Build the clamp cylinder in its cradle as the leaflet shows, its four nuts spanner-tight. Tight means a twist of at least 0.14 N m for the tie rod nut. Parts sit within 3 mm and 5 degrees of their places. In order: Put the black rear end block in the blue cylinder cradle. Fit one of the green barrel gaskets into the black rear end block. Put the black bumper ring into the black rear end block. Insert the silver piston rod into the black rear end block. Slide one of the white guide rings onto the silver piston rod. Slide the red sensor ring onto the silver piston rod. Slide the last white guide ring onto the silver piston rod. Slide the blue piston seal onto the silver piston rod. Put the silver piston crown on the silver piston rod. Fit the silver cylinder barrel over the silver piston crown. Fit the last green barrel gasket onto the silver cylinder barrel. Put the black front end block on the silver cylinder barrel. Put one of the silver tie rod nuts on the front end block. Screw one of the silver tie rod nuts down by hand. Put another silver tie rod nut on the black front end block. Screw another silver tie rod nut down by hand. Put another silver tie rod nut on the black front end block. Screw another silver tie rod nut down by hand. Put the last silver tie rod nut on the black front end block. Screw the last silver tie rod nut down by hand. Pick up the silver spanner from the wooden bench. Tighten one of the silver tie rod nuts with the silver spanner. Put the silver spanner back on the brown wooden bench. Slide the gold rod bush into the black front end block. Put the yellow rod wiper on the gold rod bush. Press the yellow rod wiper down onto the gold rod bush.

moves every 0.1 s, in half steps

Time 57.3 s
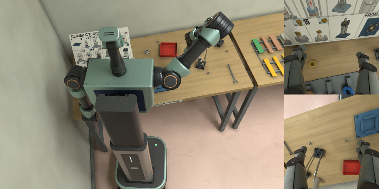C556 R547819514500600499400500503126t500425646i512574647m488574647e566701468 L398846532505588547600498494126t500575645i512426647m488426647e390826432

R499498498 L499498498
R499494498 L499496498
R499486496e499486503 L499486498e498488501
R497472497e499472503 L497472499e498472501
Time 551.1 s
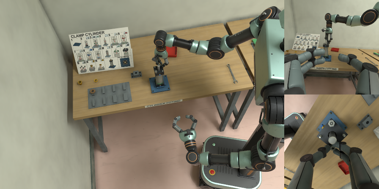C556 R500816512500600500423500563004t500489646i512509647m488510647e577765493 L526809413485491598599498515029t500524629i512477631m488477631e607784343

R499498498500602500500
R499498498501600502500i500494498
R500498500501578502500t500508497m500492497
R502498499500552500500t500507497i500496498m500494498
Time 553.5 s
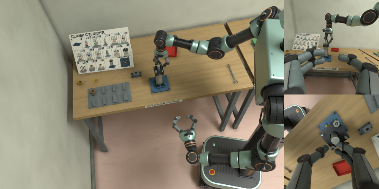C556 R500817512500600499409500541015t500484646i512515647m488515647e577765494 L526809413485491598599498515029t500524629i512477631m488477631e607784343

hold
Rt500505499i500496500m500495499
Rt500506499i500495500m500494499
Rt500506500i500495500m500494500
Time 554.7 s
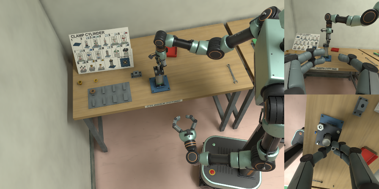C556 R499817512499600500458500591003t500490645i512507646m488512647e577765493 L526809413485491598599498515029t500524629i512477631m488477631e608784343

R500496500500580500500t500508497i500496498m500492497
R500496500500552500500t500507497m500493497
R503496501501524502500t500506498i500497499
hold
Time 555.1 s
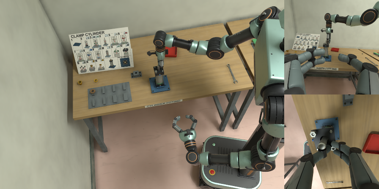C556 R498817512499600500490500600002t500490646i512507646m488511647e577765493 L526809413485491598599498515029t500524629i512477631m488477631e608784343

R502496499500502500500i500498499
hold
hold
hold
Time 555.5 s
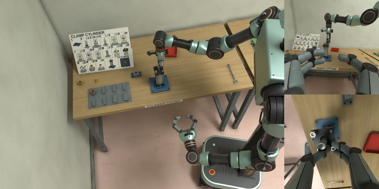C556 R498817512499600500491500600002t500490646i512507646m488511647e577764493 L526809413485491598599498515029t500524629i512477631m488477631e608784343

hold
hold
hold
hold
hold
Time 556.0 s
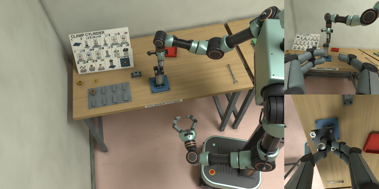C556 R498817512499600500491500600002t500490646i512507646m488511647e577764493 L526809413485491598599498515029t500524629i512477631m488477631e608784343

hold
Rt500503499i500499500m500497499
Rt500499500i500501500m500501500
Rt500498500i500502500m500502500
Rt500497500i500503500m500503500
Rt500496500i500504500m500504500
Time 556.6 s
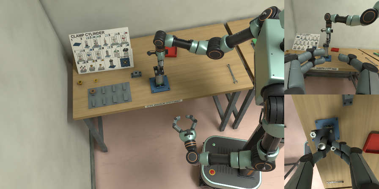C556 R498816512499600500491500600006t500488646i512509646m488513647e577764493 L526809413485491598599498515029t500524629i512477631m488477631e608784343

Rt500496500i500504500m500504500
hold
Rt500498500i500503500m500500499
Rm500498500
hold
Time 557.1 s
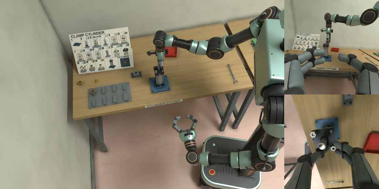C556 R498816512499600500491500600014t500484646i512513646m488516647e577764493 L526809413485491598599498515029t500524629i512477631m488477631e607784343

R504498501500490500500m500499500
R504498501500474500500
R504496501500448500500
R504496501500420500500
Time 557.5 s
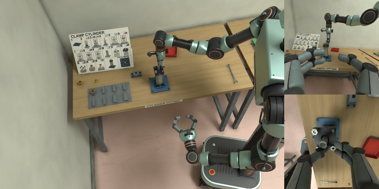C556 R499816512499600500472500596014t500484646i512514646m488515647e577764493 L526809413485491598599498515029t500524629i512477631m488477631e607784343

R504498501500400500500
R504498501500394500500
R504496501500412500500
R504496501500438500500
